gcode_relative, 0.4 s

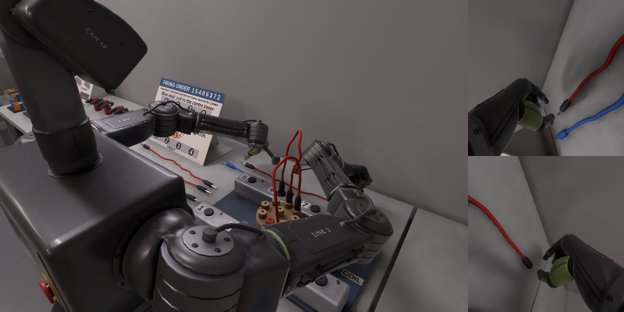R 667 -232 58, 0 -62 -79, 100 0 0, 13, tips 15 27 124, 15 66 126, 6 43 74, -10 40 66, -21 39 59. L 669 187 57, 0 61 -79, -100 1 0, 13, tips 15 -27 124, 15 -67 125, 6 -43 74, -10 -40 66, -22 -39 60. Base. Camera -80 -381 602, 65 57 -50, 65 -76 -2

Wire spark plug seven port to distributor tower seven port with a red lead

T1 G91 G1 X-0.8 Y-0.1 Z-18.8 A0.0 B0.0 C0.0 S12.2
T2 G91 G1 X-1.1 Y-4.4 Z-17.9 A0.0 B0.0 C0.0 S12.9
